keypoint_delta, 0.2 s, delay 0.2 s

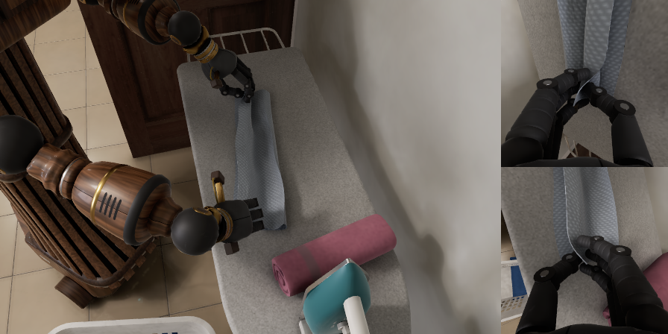R -1 790 447, 36 76 54, 90 -44 2, 0, tips 0 -8 146, 23 -1 145, 0 9 148, -23 -2 144. L -9 799 821, 59 80 -7, -80 60 0, 0, tips 0 7 145, 23 -1 146, 0 -10 148, -23 2 145. Camera 1719, 0 81 59, 100 0 0

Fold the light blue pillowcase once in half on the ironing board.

R524456504544484493545470495t500511495i500498499m500490496 L550437503492505496493506497t500494497i500502499m500509497r500501499
